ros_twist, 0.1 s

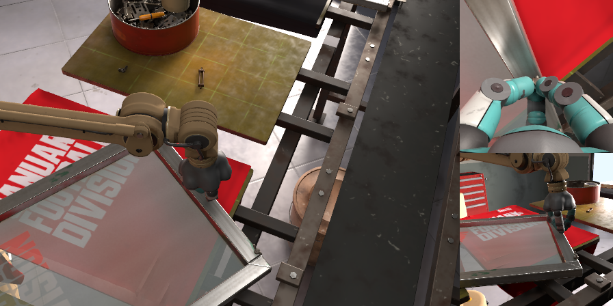R 778 -321 57, 10 -4 -99, 82 -57 10, 4, tips 0 -14 116, 9 5 118, -11 6 120. Camera 542 -850 1001, 27 52 -81, 92 -39 6

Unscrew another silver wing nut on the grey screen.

twist: {linear: {x: -0.003, y: 0.008, z: -0.005}, angular: {x: -0.23, y: 0.14, z: 2.04}}
gripper: {position: 0.000}
thumb: {thumb_x: 0.000, thumb_y: 0.000, thumb_z: 0.000}
index: {index_x: 0.000, index_y: 0.000, index_z: 0.000}
middle: {middle_x: 0.000, middle_y: 0.000, middle_z: 0.000}
